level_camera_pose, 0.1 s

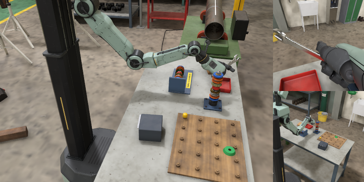R 488 793 1316, 36 83 43, 66 10 -74, 0, tips 67 120 93, 30 57 72, 6 56 70, -16 55 71. Base. Camera 894, -1 56 83, 100 2 0
R622698579536583543566510426000t500500500i500500500m500500500r500500500 B500500500

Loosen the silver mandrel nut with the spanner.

R622694581544575550560517422000t499500500i500501497m500502497r500501497
